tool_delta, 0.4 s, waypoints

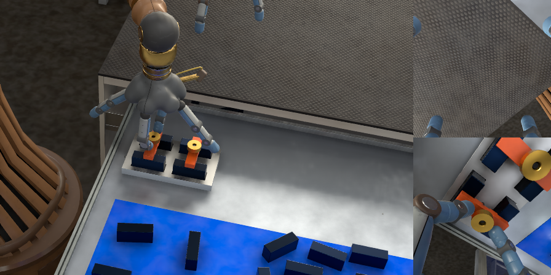R -31 1066 1157, -1 100 0, -31 0 -95, 36, tips 0 -28 179, 145 0 159, 0 28 178, -145 0 158. L 94 871 1424, 0 100 0, -33 0 -94, 195, tips 0 110 179, 110 0 179, 0 -110 179, -110 0 179. Camera 1147, 6 68 74, 100 -8 0

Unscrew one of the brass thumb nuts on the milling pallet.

R501500500501500557499t500500500i501500500m500500500r500500500 L500500500500500500500
